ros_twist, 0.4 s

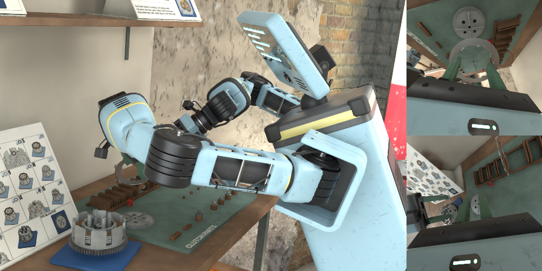R 511 31 194, 66 34 -67, -6 -86 -50, 21. L 534 161 175, -1 -56 -83, 86 -42 27, 58. Base. Camera -59 1377 602, 31 -92 -24, -94 -34 9

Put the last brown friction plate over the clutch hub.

right_twist: {linear: {x: 0.067, y: -0.074, z: -0.052}, angular: {x: -0.66, y: -0.07, z: -0.06}}
right_gripper: {position: 0.021}
left_twist: {linear: {x: -0.003, y: 0.120, z: -0.018}, angular: {x: 0.41, y: 0.11, z: 0.46}}
left_gripper: {position: 0.064}
cmd_vel: {linear: {x: 0.000, y: 0.000}, angular: {z: 0.000}}
